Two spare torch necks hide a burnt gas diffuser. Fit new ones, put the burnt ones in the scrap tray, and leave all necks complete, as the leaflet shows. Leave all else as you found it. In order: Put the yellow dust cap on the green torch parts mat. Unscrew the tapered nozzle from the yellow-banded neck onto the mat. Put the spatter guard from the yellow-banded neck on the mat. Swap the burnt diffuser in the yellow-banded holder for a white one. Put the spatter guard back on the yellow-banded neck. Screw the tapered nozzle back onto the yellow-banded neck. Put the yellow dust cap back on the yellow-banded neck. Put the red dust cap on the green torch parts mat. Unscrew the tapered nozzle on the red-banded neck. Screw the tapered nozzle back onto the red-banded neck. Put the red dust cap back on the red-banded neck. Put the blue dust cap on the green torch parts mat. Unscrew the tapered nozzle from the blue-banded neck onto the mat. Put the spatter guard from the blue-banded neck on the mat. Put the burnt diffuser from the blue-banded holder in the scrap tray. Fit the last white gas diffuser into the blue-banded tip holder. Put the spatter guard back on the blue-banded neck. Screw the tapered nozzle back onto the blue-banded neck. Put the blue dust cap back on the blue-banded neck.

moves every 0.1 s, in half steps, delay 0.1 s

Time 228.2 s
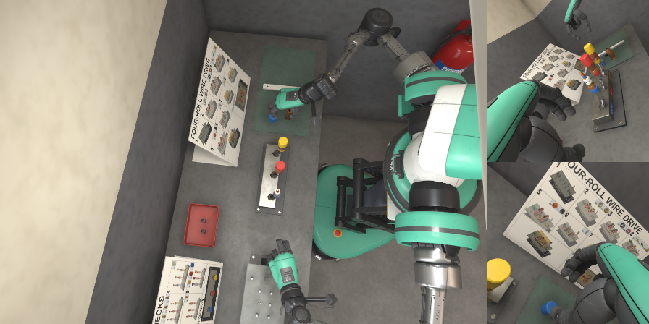C573 R528764381498600502401497514042t515518624i524575625m507575626r490540566l479539559e610730443 L524766257490591540520541411040t515481624i524426626m506426625r490460566l478461560e610728193

R505528588
R505526589498500499500
R503526589
R502530584
R501546575499500497500
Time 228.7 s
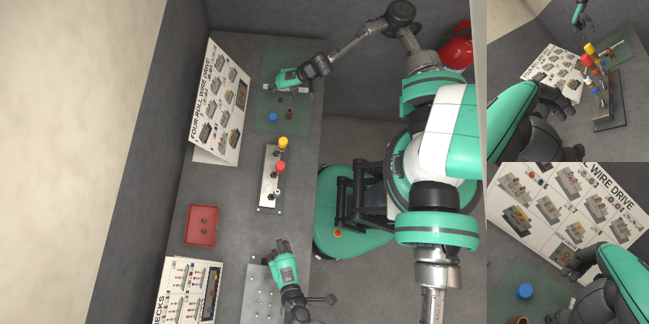C573 R529771402498600501401498513042t515518624i524575625m507575626r490540566l479539559e625729447 L524766257490591540520541411040t515481624i524426626m506426625r490460566l478461560e610728193

R500562562
R501576548
R504586536 L500500500
R503590525
R503590516
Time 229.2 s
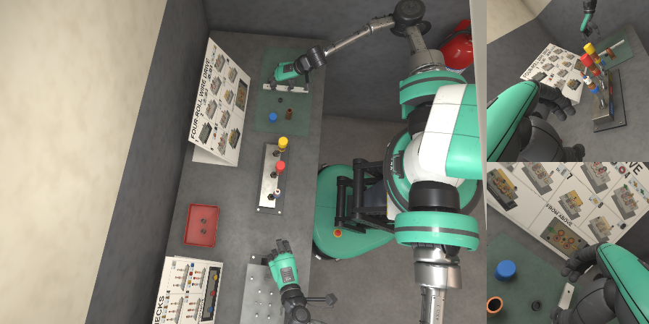C573 R529788417500600500401500513042t515518624i524575625m507575626r490540566l479539559e632729448 L524766257490591540520541411040t515481624i524426626m506426625r490460566l478461560e610728193

R500584504
R500576500
R501560498e486510497
R500546500 Le500502500
R499532502
